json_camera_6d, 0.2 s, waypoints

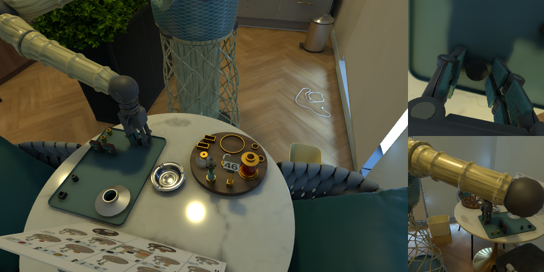R -243 13 907, 2 69 73, -96 -18 20, 42. Camera 1431, -3 -69 -72
{"arm": {"position": [-0.243, 0.013, 0.907], "rotation": [-0.270, 0.705, -0.656, -0.962, -0.180, 0.203], "gripper": 0.042}}

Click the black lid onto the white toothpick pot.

{"arm": {"position": [-0.244, 0.013, 0.908], "rotation": [-0.270, 0.706, -0.655, -0.963, -0.180, 0.202], "gripper": 0.022}}
